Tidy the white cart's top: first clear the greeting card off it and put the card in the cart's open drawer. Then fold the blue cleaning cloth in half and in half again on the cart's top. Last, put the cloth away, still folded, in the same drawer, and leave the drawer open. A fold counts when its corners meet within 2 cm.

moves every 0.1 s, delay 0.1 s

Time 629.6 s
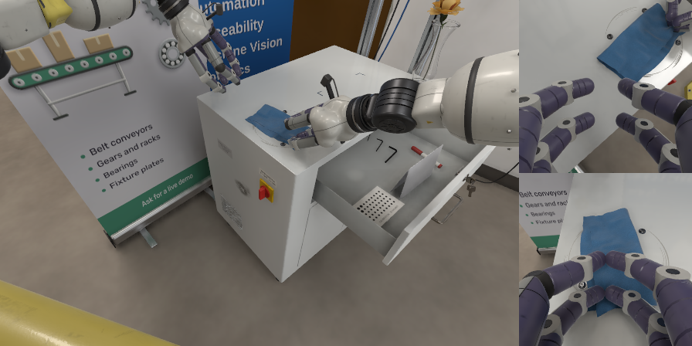C546 R529626421451562562579500562000t530490735i529512736m471511735r471487735e646527292 L474608466553585498497500400033t530530734i529471734m471471734r471530734e376540363

Ri500493498r500507499
Ri500493498r500508499
Rt500507497i500490496m500493497r500507497
Rt500511495i500484493m500486494r500513494
Rt500516492i500476489m500479490r500520490
Rt500518491i500473487m500475488r500524488
hold
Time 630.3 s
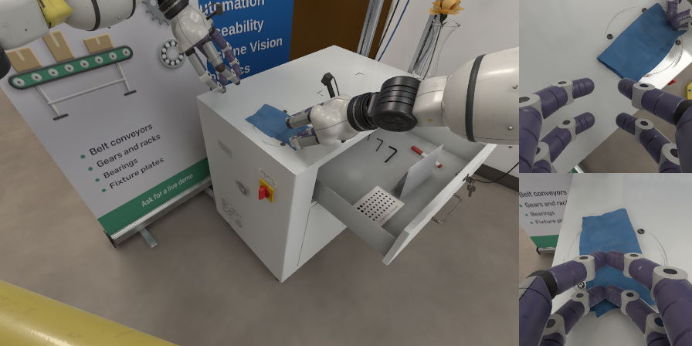C546 R529626421451562562579500562000t530492736i529511736m471509736r471489736e646526292 L474608466553585498497500400033t530530734i529471734m471471734r471530734e376540363

Rr500523489
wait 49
R500495500
R501491498501500499500
R504492492503500496500 L500500500
R507497485505500494500
R508501484506500493500
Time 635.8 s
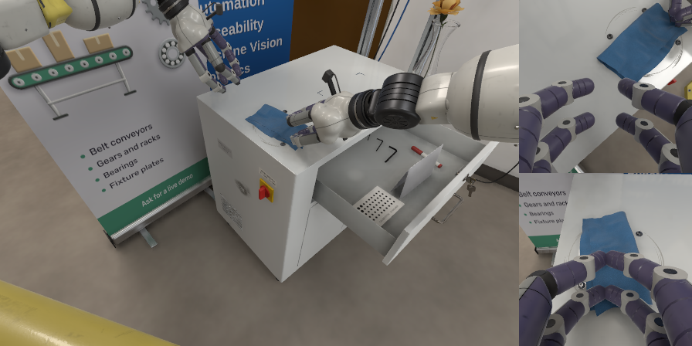C546 R530623419453562563578496562000t530492736i529511736m471509736r471489736e647525291 L475608466553585498497500400033t530530734i529471734m471471734r471530734e376540363

R507503485506500493500t500499499i500498498m500501499r500501499
R503506491t500498499i500499498
R501509497501500499500m500501499r500501499e502507501
R500509500t500501498i500497498m500497498r500503498
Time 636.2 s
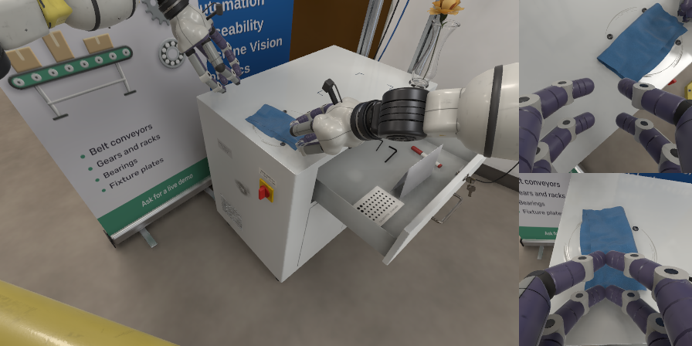C546 R533624414459561568578484561000t530489735i529512736m471511736r471488736e654531288 L474608467553585498497500400033t530530734i529471734m471471734r471530734e376540363

R499505500t500503498i500494497m500495497r500505497
R500502500t500512496i500483494m500484494r500513494
R500501500t500517494i500476491m500477491r500520491
R499501499t500518493i500474489m500476490r500522490
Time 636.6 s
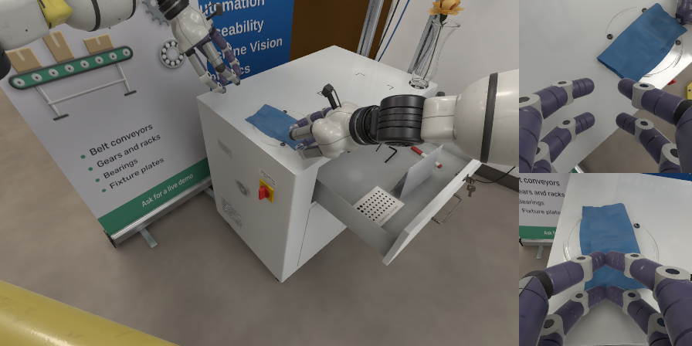C546 R533627414459561568578485561000t530490734i529511735m471510734r471489734e654532289 L474608467553585498497500400033t530530734i529471734m471471734r471530734e376540363

R498500498
R498500497t500518492m500477489r500523490
R497501496i500474488m500476489
R497501496
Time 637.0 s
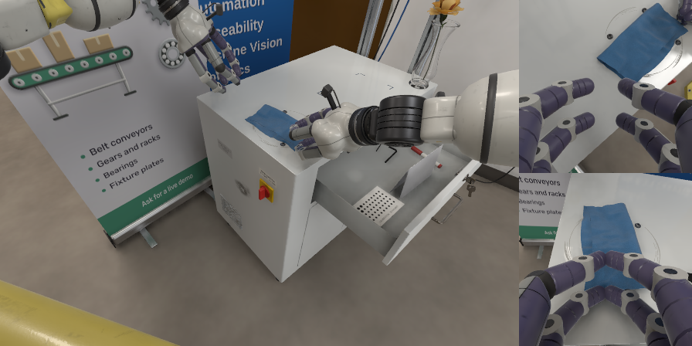C546 R532627413459561568578485561000t530491735i529510736m471508735r471489735e654532289 L474608466553585498497500400033t530530734i529471734m471471734r471530734e376540363

R496500496
R496500496
R496501497
R496501497
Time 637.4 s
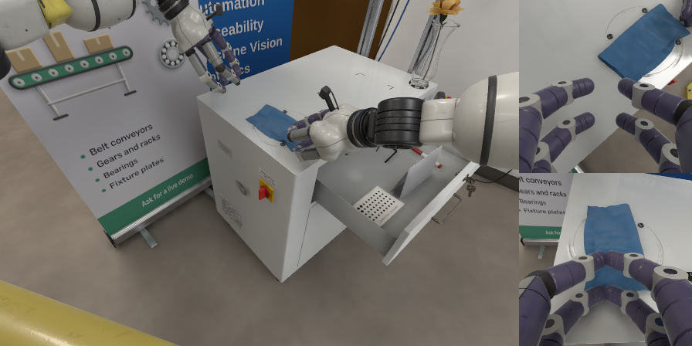C546 R531627411459561568578485561000t530491735i529510736m471508735r471489735e654533289 L474608466553585498497500400033t530530734i529471734m471471734r471530734e376540363

R496500497
R496500498
R497501499
R498501499
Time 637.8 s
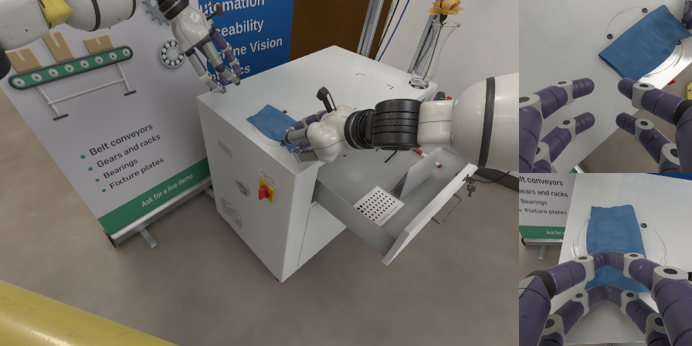C546 R529627410459561568578485561000t530491735i529510736m471508735r471489735e654534289 L474608467553585498497500400033t530530734i529471734m471471734r471530734e376540363

hold
hold
hold
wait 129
R500498500m500477489 L502501497501499499500
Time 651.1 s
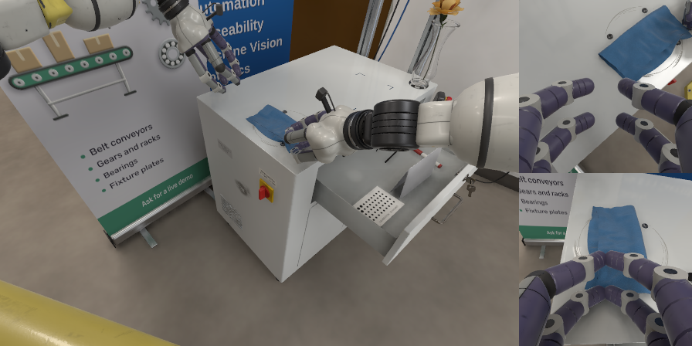C546 R529627410459561568578485561000t530491735i529510736m471508735r471489735e654534289 L474608467553585498497500400033t530530734i529471734m471471734r471530734e376540363

R501495500t500511495i500483492m500485493r500515493 L505502494501497497500t500497499i500504499m500504499r500496499
R501489498t500495498i500501496m500503497r500498497 L508504488502494495500t499500500i500501500m500500501r500499500
R502484497501500500500t500483499i500515498m500517499r500485499e502487494 L511505483503492492500t500498499i500504499m500504499r500496499e458501485
R504482494501500502500t500483500i500517500m500518500r500484501 L515505477504490489500t500500501i500499501m500499501r500501501e450504480
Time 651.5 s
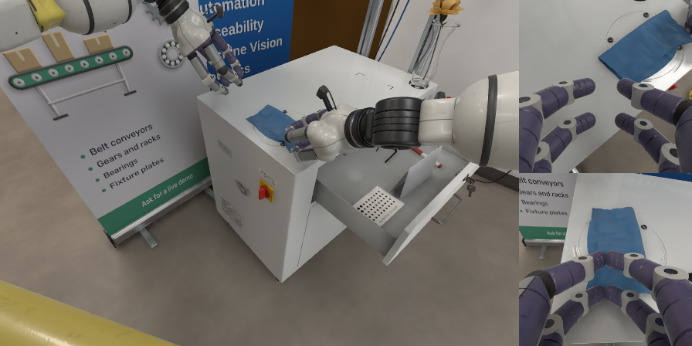C546 R529625409459561568578485561000t530490735i529511735m471509734r471488734e654533288 L477609464556583502501501400030t530528734i529473734m471472734r471528734e369540361

R506483492502500503500t500488501r500487502 L517504473504488487500t500500501m500499500e449506478
R509485489503500505500 L519505471504488486500e452507477
R510487487504501507500m500502500 L520504471504488486500i500499500r500501500
R512488485505501508500 L520503470504488486500
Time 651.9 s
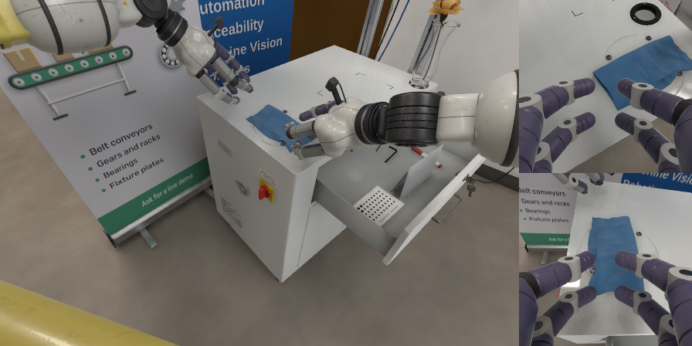C546 R531617406456557570579486560028t530473735i529527735m471527734r471473735e660532283 L485611454566573518520506402031t529528735i529472735m471472735r471528735e350541353

R512489485505500508500 L520503471504488486500
R511491487504500507500 L517503475503490488500
R509493490504500506500 L514503480502493490500
R507494491504500505500 L512503484502494492500e500477494
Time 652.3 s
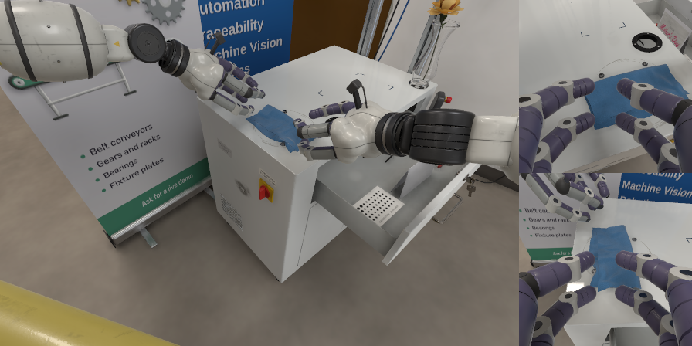C546 R536611400452548574581490559029t530473735i529527735m471527734r471472735e672544275 L493611444573559535539507408031t529528735i529471735m471471735r471529735e339538346

R506496492503500505500 L510505484502495493500e504476496
R505497493502500504500 L509504486501497496500e500497499
R504499495502500503500 L506506490500498498500e494518501
R502499496502500503500 L505506492500498497500e491527501
